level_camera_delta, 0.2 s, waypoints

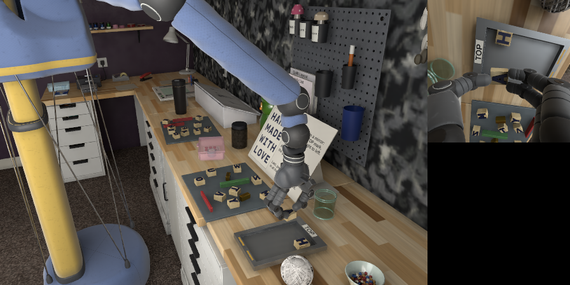R 211 634 857, -1 100 1, -89 -1 -45, 28, tips 0 -25 158, 15 26 160, -15 25 160. Base. Camera 1460, -2 41 91, 100 4 0

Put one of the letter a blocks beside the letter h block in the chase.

R513517466499512499485t500509495i500494497m500493497 B500500500
